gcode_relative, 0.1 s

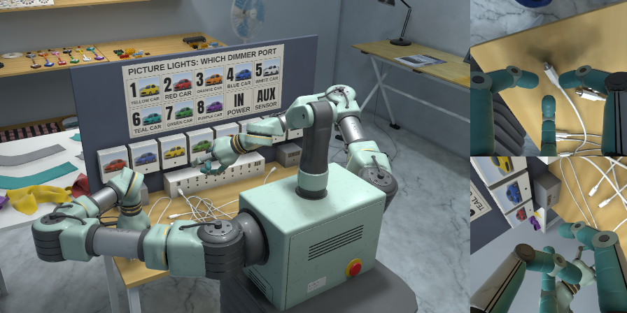R 538 14 212, 65 51 -57, -76 43 -48, 33, tips 0 29 102, 20 11 146, -20 11 146. L 455 271 24, -1 0 -100, 98 21 -1, 27, tips 0 22 132, 19 -11 132, -19 -11 132. Base. Camera -626 583 924, 76 -45 -47, -51 -86 0

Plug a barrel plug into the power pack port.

T1 G91 G1 X-9.8 Y0.8 Z14.4 A2.8 B0.1 C0.0 S33.2
T2 G91 G1 X0.0 Y0.0 Z0.0 A0.0 B0.0 C0.0 S27.4
